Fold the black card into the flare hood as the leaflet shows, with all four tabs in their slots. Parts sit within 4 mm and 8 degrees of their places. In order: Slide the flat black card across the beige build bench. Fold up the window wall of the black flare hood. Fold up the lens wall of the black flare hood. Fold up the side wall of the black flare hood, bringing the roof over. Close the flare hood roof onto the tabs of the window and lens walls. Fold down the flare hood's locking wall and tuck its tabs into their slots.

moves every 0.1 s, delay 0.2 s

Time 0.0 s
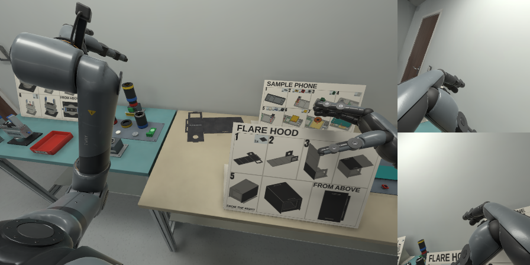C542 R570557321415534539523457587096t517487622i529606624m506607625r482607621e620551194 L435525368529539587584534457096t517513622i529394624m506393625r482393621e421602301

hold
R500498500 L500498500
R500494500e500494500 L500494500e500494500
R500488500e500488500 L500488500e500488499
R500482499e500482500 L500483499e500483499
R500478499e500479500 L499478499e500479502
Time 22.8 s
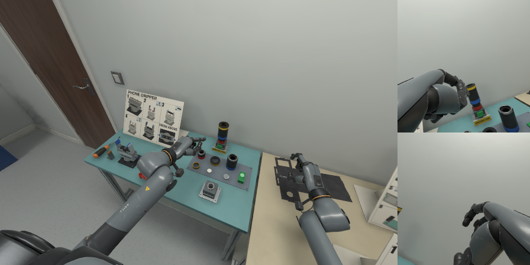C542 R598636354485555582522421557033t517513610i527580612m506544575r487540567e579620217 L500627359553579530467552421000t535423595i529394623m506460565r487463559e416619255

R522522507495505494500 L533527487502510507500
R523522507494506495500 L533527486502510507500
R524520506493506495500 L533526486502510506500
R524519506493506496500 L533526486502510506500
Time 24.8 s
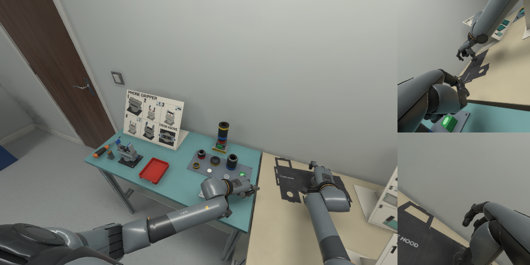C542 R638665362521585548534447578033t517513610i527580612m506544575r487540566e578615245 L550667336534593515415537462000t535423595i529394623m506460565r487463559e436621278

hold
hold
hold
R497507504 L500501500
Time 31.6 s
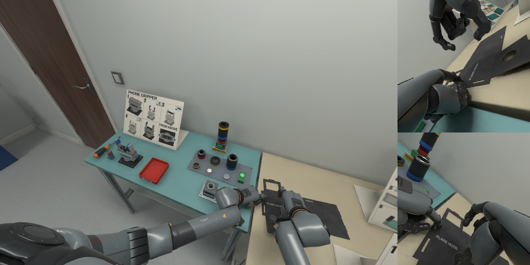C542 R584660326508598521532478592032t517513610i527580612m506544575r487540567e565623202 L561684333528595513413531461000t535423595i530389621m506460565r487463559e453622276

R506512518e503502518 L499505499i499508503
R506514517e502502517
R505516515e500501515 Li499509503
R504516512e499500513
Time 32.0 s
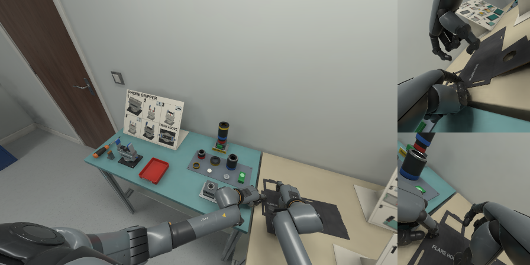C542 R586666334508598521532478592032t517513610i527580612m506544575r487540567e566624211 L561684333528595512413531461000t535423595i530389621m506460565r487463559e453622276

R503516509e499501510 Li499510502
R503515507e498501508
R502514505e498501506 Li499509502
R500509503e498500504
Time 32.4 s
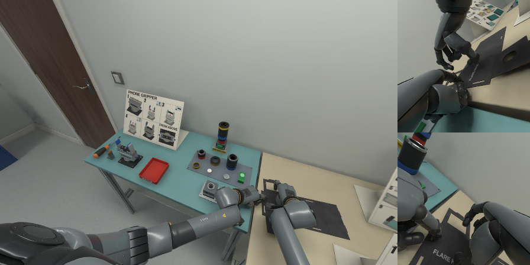C542 R587673338508598521532478592032t517513610i527580612m506544575r487540567e566624216 L561684333529595512413531461000t535423595i529390620m506460565r487463559e453622276

R499504501e499500501 L498505500
hold
hold
R501494502500501501500 Li499509503
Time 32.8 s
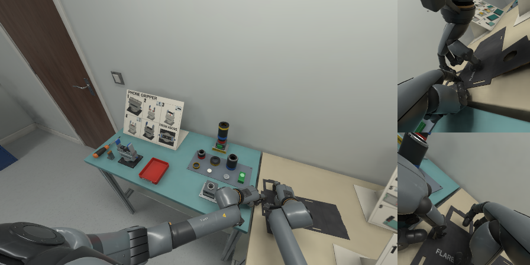C542 R587675338508597521532478592032t517513610i527580612m506544575r487540567e565624217 L561684333529595512413531461000t535423595i530390620m506460565r487463559e453622276

R502484505
R502478506500500500500
R502475506 Li499510503
R506478510497499501500 L498500500
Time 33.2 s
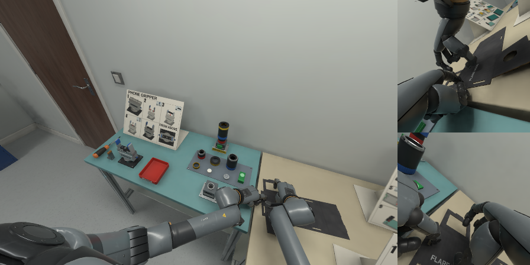C542 R588669340508597521533478592032t517513610i527580612m506544575r487540567e567624217 L561684333529595512413531461000t535423595i529390620m506460565r487463559e453622276

R511484517491498503500 L498492500i499510504
R513492523487496504500 L498487496i499508503
R513500527487496504500 L498485488
R512507528487496504500 L496489479500501500500i501493498
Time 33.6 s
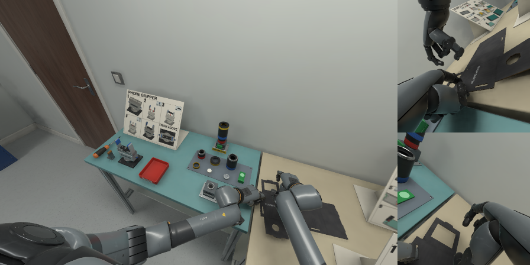C542 R591662346504599510530490595032t517513610i527580612m506544575r487540567e574621228 L560681332527596512413529461000t535423595i529399624m506460565r487463559e451622276

R510513527488496504500 L494495471500502500500i501491497
R507518521491498503500 L494502470500502500500i501491497
R504523512495499502500 L496508477500502500500
R501524504498499501500 L498512486i500498499
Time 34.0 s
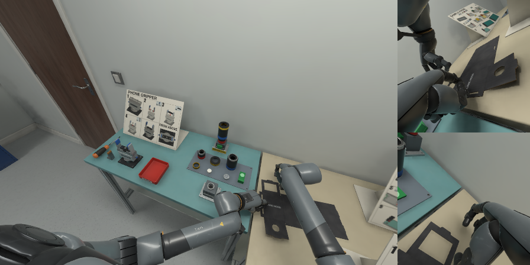C542 R595667356498600492525509596032t517513610i527580612m506544575r487540567e579613247 L558679321527596511412529463000t535423595i529392621m506460565r487463559e446624268

R500521500 L499515494
R499515498 L500513499
R499512497 L500509500
R499508498 L499506500
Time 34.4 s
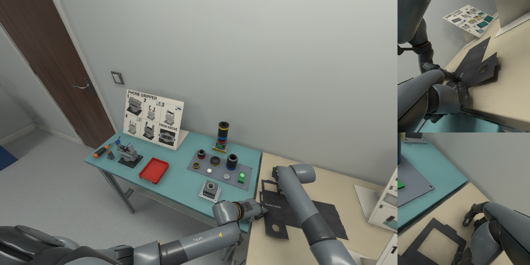C542 R596676357497599490524511596032t517513610i527580612m506544575r487540567e577612251 L557684317528596511412530464000t535423595i530389620m506460565r487463559e446624266

hold
R500506498
Li500503502
Ri500501502
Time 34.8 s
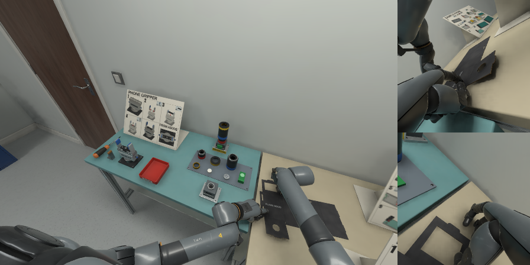C542 R596677358497600491524509597032t517513610i527579610m506544575r487540567e577613251 L558684317529595511412531464000t535423595i530388619m506460565r487463559e446625266

R498505497498499500500 L500504500i500505502
R493504497498497500500 L500506501i500504502
R490503496498496500500i500501502 Li500505502
R489503496499496500500 Li499506502
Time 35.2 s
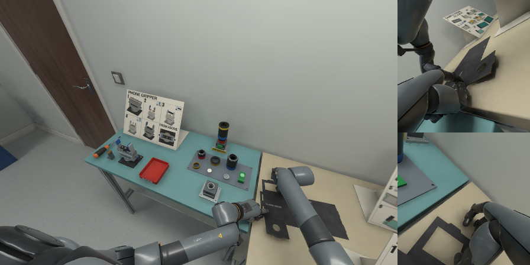C542 R594677357498600491522510597032t517513610i527579611m506544575r487540567e577613250 L558685317529595511412531464000t535423595i530387620m506460565r487463559e447625266

R492503495499497500500 Li499506502
R496503493 Li499507502
R499501493 Li499508503
R500496495 L499505500i499509503
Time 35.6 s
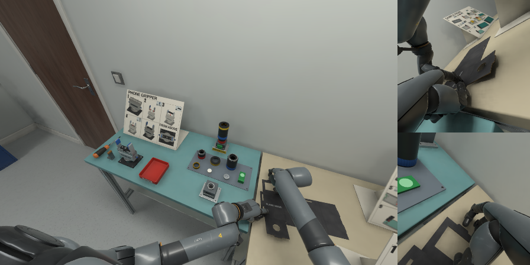C542 R591676355498600491518509598033t517513610i527581612m506544575r487540567e577614247 L558685317529595511412531464000t535423595i530387619m506460565r487463559e447625266

R500492496
R499488497 Li499509504
R499485495i500496499
R498483493i500495499 Li499509504
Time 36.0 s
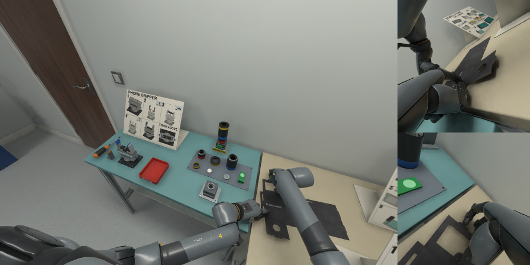C542 R591673353498599490519510598035t517513610i527584613m506544575r487540567e577615245 L558685317530595511412532464000t535423595i530388620m506460565r487463559e446624265

R498483490i500494499 Li499509503
R497484487i500493498 Li499509503
R497486483i499492498
R496488481i499491498
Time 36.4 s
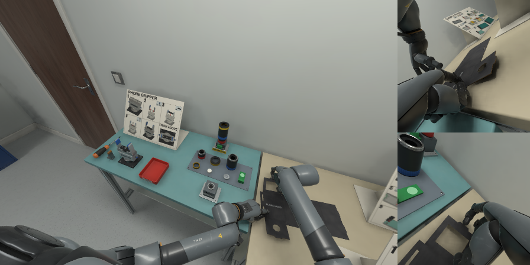C542 R589664349498600491519509598034t517513610i527584612m506544575r487540567e579617240 L558684317530595511412532464000t535423595i530389621m506460565r487463559e446625265

R495493479
R495497477i500493500
R495501475 Li499508502
R496505475
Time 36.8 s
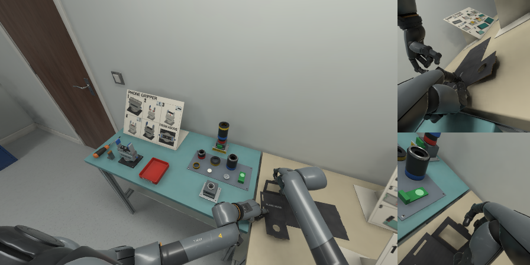C542 R588659342498600492519509598031t517513610i527577610m506544575r487540567e579619232 L558684317530595511412532464000t535423595i530389621m506460565r487463559e447625266

R496509477i500501502 Li499509502
R497511478i500504503
R497514479i501506503 Li499510503
R497516481i501508504e500501481
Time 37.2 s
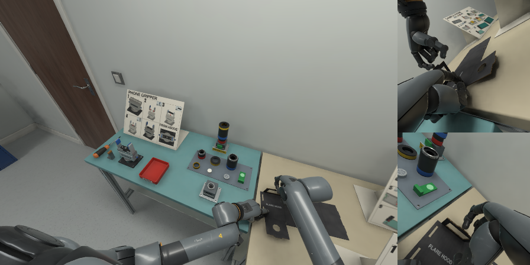C542 R585660332498600491518509598028t517513610i526572609m506544575r487540567e578621223 L558684317529595511412532464000t535423595i530389620m506460565r487463559e447625266

R496515483i501505501e499500482 Li499511504
R497516484 Li499510504
R497517487i500502500 Li499511504
R498517490 Li499510504
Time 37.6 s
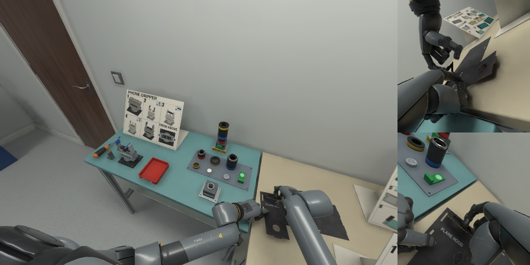C542 R583667323498599490519510598033t517513610i527581613m506544575r487540567e576621214 L558684317530595511412532464000t535423595i530390620m506460565r487463559e446625266

R498515493
R499514495i500500499 Li499510503
R499510497i500499499
R500505499
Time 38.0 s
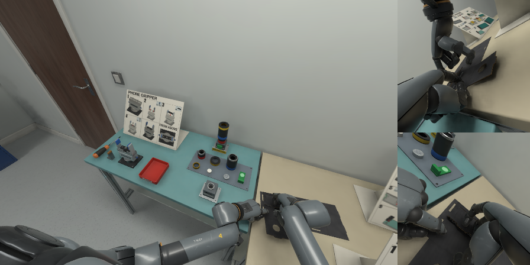C542 R583674320498599490519510598033t517513610i527582613m506544575r487540567e574622211 L558684317530595511412532464000t535423595i530390621m506460565r487463559e446625266

R500504499499499499500
Ri500498500
R500503499499500500500
hold
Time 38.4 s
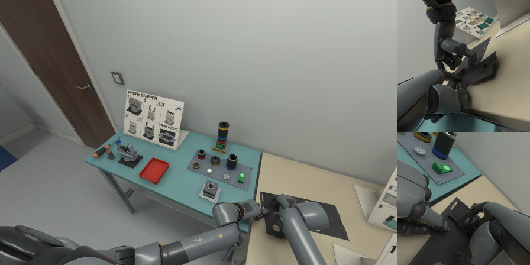C542 R583674320498600491518510598033t517513610i527582611m506544575r487540567e574622211 L558684317530595511412532464000t535423595i530390621m506460565r487463559e447625266

Ri500497501
hold
hold
hold
Ri500497501
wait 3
R500493497
R499482494
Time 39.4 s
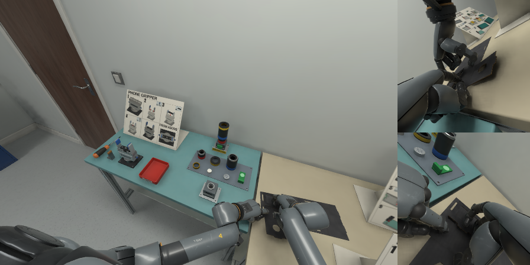C542 R583674320498600491518509598033t517513610i527580612m506544575r487540567e574622211 L558684317530595511412532464000t535423595i530390621m506460565r487463559e447625266

R499475495 Li499509503
R498476495500500500500i500501500 L497505501
R494480490505501499500i500502499 L497498501
R490484484511503497500 L498490502
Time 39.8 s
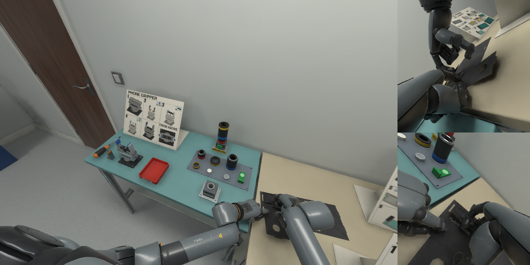C542 R582666318498600490518510598031t517513610i527578612m506544575r487540567e575621208 L558684317530595511412532464000t535423595i530390621m506460565r487463559e446625266

R487491477514504497500 L501486507500499502500
R487499472514504497500 L505486514500498501500i500501500
R490509469513504497500 L509491523500497501500i501494498
R493518471511503497500 L511498529500497501500i501492497
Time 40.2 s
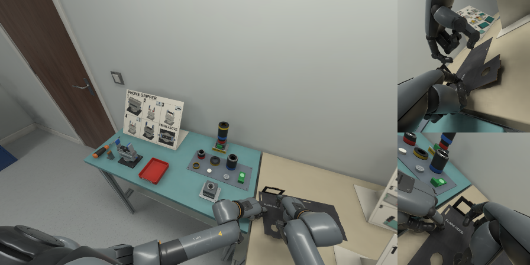C542 R578661310502600507523493597032t517513610i527580611m506544575r487540567e565619190 L558680319528595511412530463000t535423595i529399623m506460565r487463559e447624268

R495524480507502498500 L512503529500497500500i501493498
R497527489504501499500 L510506526
R499524496 L505511515500499500500
R500519500 L501514505500499500500
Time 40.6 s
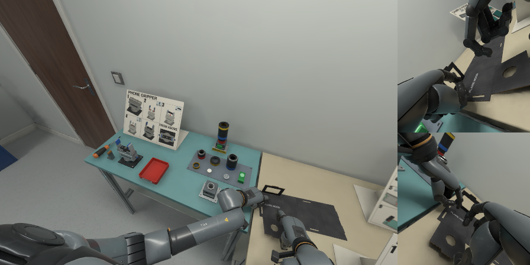C542 R575668300506598520527479594032t517513610i527580611m506544575r487540567e554616179 L563680331526596512414529459000t535423595i529391621m506460565r487463559e454622275

R500514501 L500514500
R500510501 L500510499
R500505501 L499508499
hold
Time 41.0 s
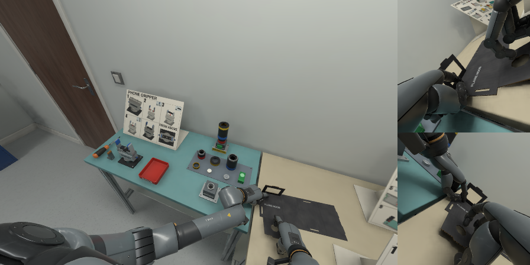C542 R575676300506598521527478594032t517513610i527580611m506544575r487540567e552617181 L564684334527595513414530458000t535423595i530388620m506460565r487463559e457621275

hold
Li499505502
Rt500499500
R501498504500501500500 Li499506502
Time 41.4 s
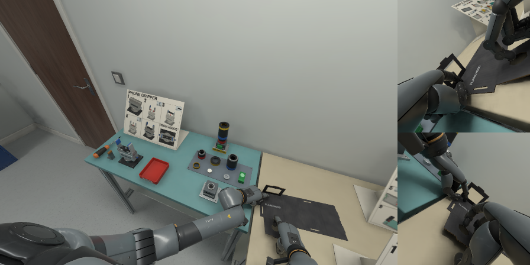C542 R575677301506598521527478594032t517513610i527580611m506544575r487540567e552617181 L564685334528595513415531458000t535423595i530387619m506460565r487463559e458622275

R502494508500502500500 Li499507502
R503492509500502499500 Li499508503
R502494509
R502496509500501500500
R502498508 Li499508503
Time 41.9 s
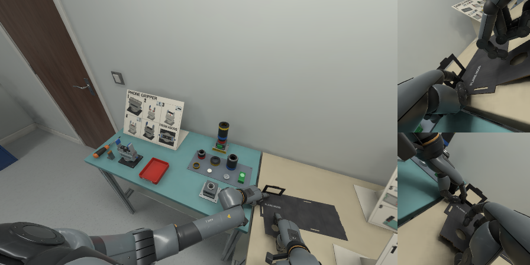C542 R576674303507598521529478593033t517512610i527580611m506544575r487540567e551618183 L564685334528595513415531458000t535423595i530388619m506460565r487463559e458621275

R503493508t500501500 Li499509503
R503488508
R503484511t501503500e510502504 Li499510503
R503483513 Li499510504
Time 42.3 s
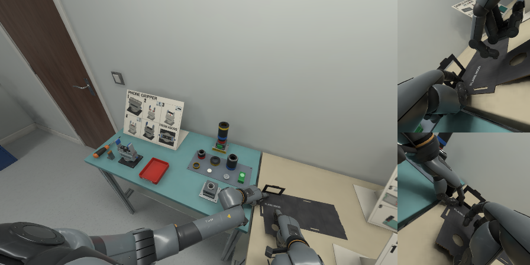C542 R577671306507598521530478593035t517510611i527580611m506544575r487540567e553619186 L564685334528595513415531458000t535423595i530388620m506460565r487463559e458621275

R503484515t501504499
R504486517501501500500 Li499510504
R506490519501504500500 Li499511504
R507493520501507500500t501503500e501506519
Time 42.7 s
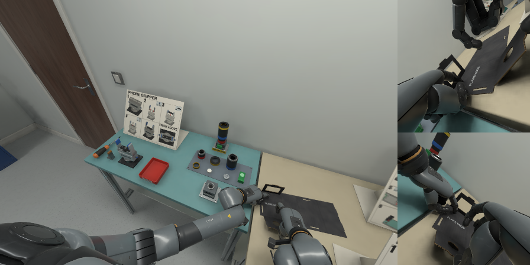C541 R578664311507598521530478593034t517512610i527580611m506544575r487540567e557620190 L564684335528595513415531458000t535423595i530388620m506460565r487463559e458622275

R508497518500511500500e501506519
R509500516500515500500t501501501e497506519 L499506500499502502500i499510503
R509500515500517500500t501500501e496506521 L498506503499509502500i499510503
R508500514500517499500e498505521 L498506506500516503500i499510503
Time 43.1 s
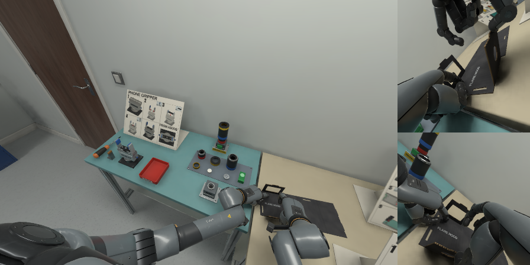C542 R581660317509598520542478588031t517514610i527580611m506544575r487540567e557623198 L564684334529595513415531458000t535423595i530389620m506460565r487463559e457621275

R508501514500517499500e501504522 L498506508500518503500i499510503
R509502514500517500500e504503523 L497507508499516503500
R510505512499517501500t500499500e506502525 L496507505499510503500
R510507510498517502500e507501526
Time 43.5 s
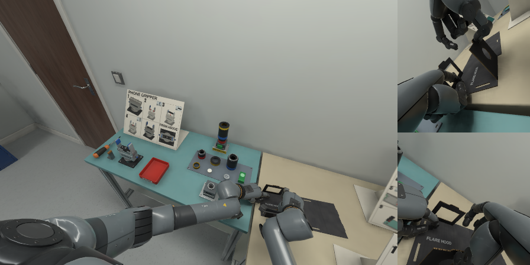C542 R585660323515598517564478574032t518513610i527580611m506544575r487540567e557625208 L565684337531595508408532477000t535423595i529391621m506460565r487463559e454611297

R509509509497516504500e508500527 L497507499499501504500
R508509509497516504500t499500500e508499526 L497507499
R508511509497516504500e508498526
R508512509497516505500e508497526
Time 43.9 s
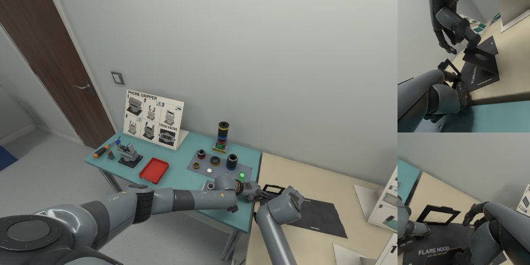C542 R588663327513599510581484556033t518512610i527580611m506544575r487540567e560625219 L564684339531595506407532482000t535423595i530390621m506460565r487463559e453609301

R508514508497513506500e510496523
R507516508497509505500e512495519
R505516508498504505500e514495515
R503515507498501505500e515495510
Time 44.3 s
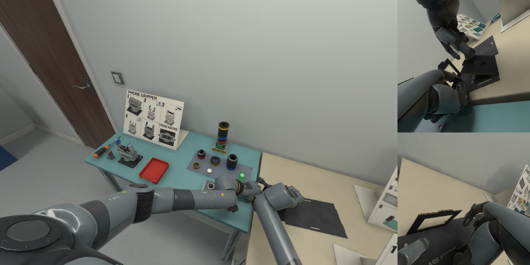C542 R592669331507600503592492538033t517513610i527580611m506544575r487540567e565623229 L564684338531595506407532482000t535423595i530390621m506460565r487463559e453608301

R502513506e512496507 Li499510503
R502512504e508497505
R501507502e504499502
Rt502500501
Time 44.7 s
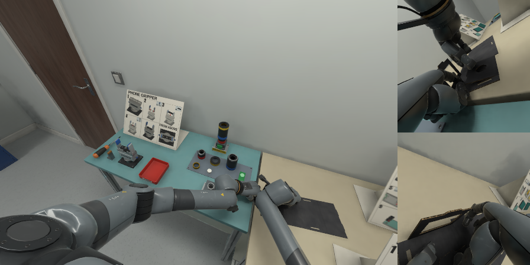C542 R592675333502600501593498536033t516513610i527580611m506544575r487540567e570622233 L564684338531595506407532482000t535423595i530390621m506460565r487463559e453608301

hold
Rt503499501
R502504501t503499502
R505494500500501499500
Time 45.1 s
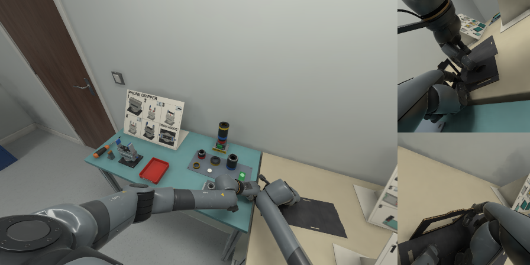C541 R593675334501600501593499536033t516513609i527580611m506544575r487540567e571621233 L564684339531595506407532482000t535423595i530390620m506460565r487463559e454608301

R509483499500503498500
R513475494500505498500
R515473488501506498500 Li499510503
R518478479501508497500t499501499
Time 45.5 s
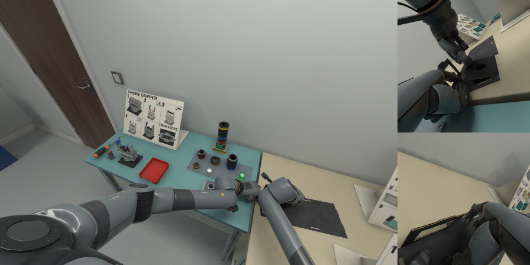C542 R596668332503600501595497532034t518512611i527580611m506544575r487540567e571621232 L564684338531595506407532482000t535423595i530390620m506460565r487463559e453608301

R522484471500511496500 L498506499
R527489469500513497500
R531494472500514499500e507499486 L497505499
R534500475500513501500 L497498499
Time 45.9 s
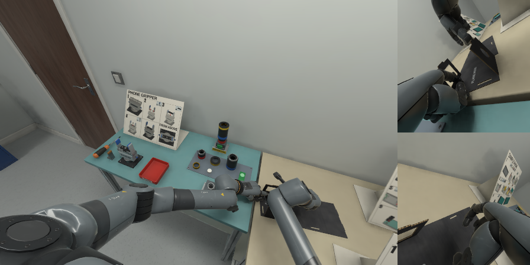C542 R605660320507600502598493517033t518513610i527580611m506544575r487540567e572622224 L564684338531595506407532482000t535423595i529390621m506460565r487463559e453608301

R538504479500513503500 L497490498
R540509481500513505500 L495487490500498502500
R540511484500512506500 L492487481500497501500i500498500
R540513485500512506500 L488492472500495500500i501492498
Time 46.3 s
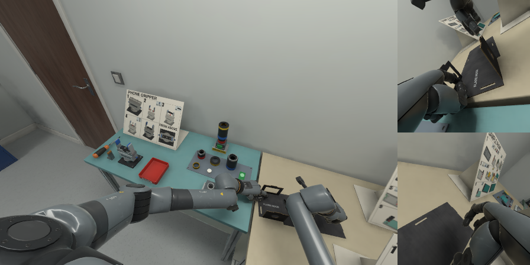C542 R621662310502600501600498497032t518513610i527580611m506544575r487540567e575621221 L562680336529596506406529481000t535423595i529399623m506460565r487463559e449610298

R539513486501512506500 L486498467500494500500i501491497
R538515486501511506500 L486503467500494500500
R533517488501509505500e513494508 L489506472500494500500
R520520493500506503500e509496505 L494512483
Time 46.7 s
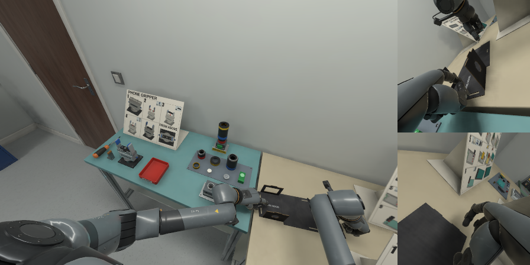C542 R639668304492600502597508479032t518513610i527580611m506544575r487540567e579620225 L557679323528596508408529474000t535423595i529391621m506460565r487463559e441619282

R506520498 L498515494
R498517501 L500514500
R496512501 L499512501
R498506500 L499508500i500501501
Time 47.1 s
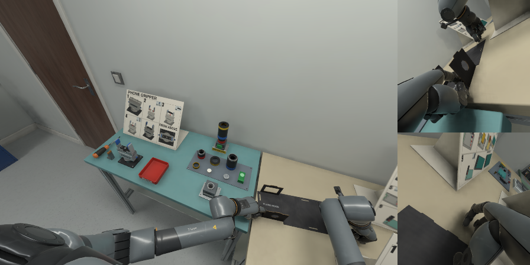C542 R643677303489599502596511474032t518513610i527580611m506544575r487540567e581618227 L555684319528596509409529471000t535423595i530389620m506460565r487463559e441622275

Ri500500501 Li500502501
hold
Li499505502
R499504501
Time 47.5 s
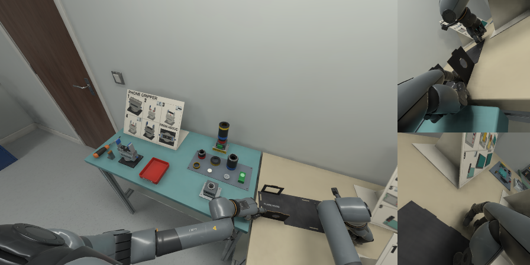C542 R643677303491600503596510474032t518513610i527579611m506544575r487540567e581619228 L555685319530595509409531471000t535423595i530386619m506460565r487463559e442622275

R496503504500499501500 Li499506503
R494503508500497501500i500501502 L500505500
R493503509i500501502 Li499507503
R492503508499498501500 Li499508503
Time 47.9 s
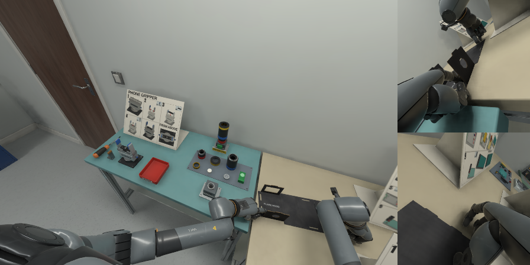C542 R642677305491600503597510476032t518513610i527579611m506544575r487540567e581619228 L556685319530595509410531471000t535423595i530386619m506460565r487463559e442622275

R491503506i500501501
R492502504500499501500 Li499509504
R495496502 Li499510504
R497489501499499500500
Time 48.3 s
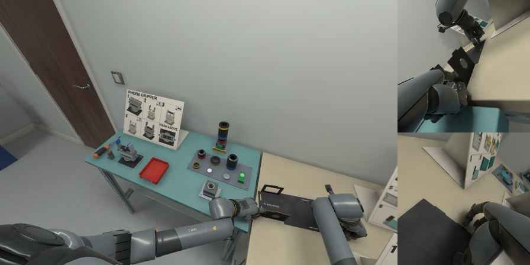C542 R639677307491600503597510477033t518513610i527581612m506544575r487540567e580619229 L556684319530595509410531471000t535423595i530387620m506460565r487463559e442622275

R498482502 Li499508503
R497478502500500499500i500498499 Li499508503
R495475503i500497499 Li499509503
R491472504i500496499
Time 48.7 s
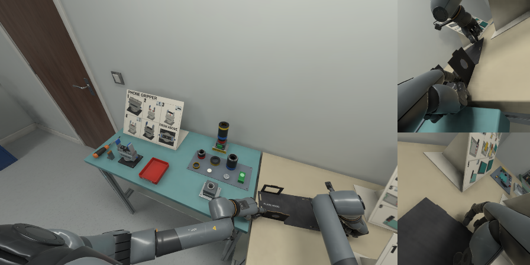C542 R638670307492600502597508478034t518513610i527583613m506544575r487540567e579619228 L556684319530595509410532471000t535423595i530388620m506460565r487463559e441622275

R487468505
R483464505499499501500i500495499e500499502 Li499509503
R479462506499496501500i500494499e501499501 Li499510503
R476462506499492501500
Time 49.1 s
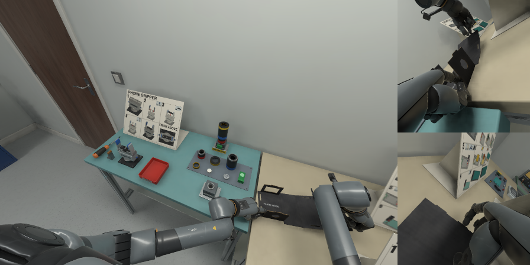C542 R632655308492600502597508478034t518513610i527582612m506544575r487540567e579619228 L556684319530595509410532471000t535423595i530389620m506460565r487463559e441622275

R475465505499490500500i500498499
R474466504500488500500i500502500 Li499510503
R471469504500487501500 Li499511503
R468472505499487501500
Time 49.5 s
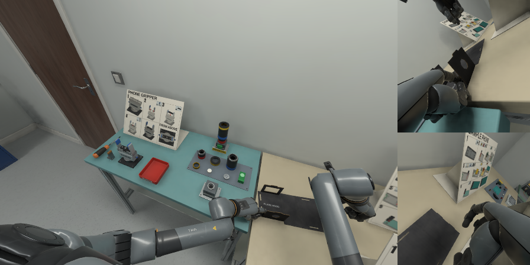C542 R621639310492600501599508493032t518513610i527578611m506544575r487540567e578620228 L556684319530595509410532471000t535423595i530389620m506460565r487463559e442622275

R465476507499488501500e499500503
R464479508500488500500 L498507500
R463482507500487500500
R461486507499487501500e483504508
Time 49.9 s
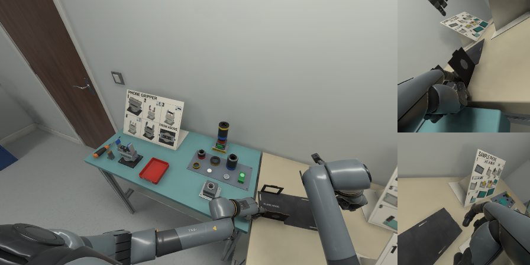C542 R606628312492600499599508512032t518513610i527580611m506544575r487540567e577620228 L556684319530595509410532471000t535423595i530390620m506460565r487463559e442622275

R460490508499487501500e474506510 Li499511503
R459494509500487501500e474506507 Li499511504
R459498508500488500500e481504503
R460501507500488500500e488502501 Li499512504
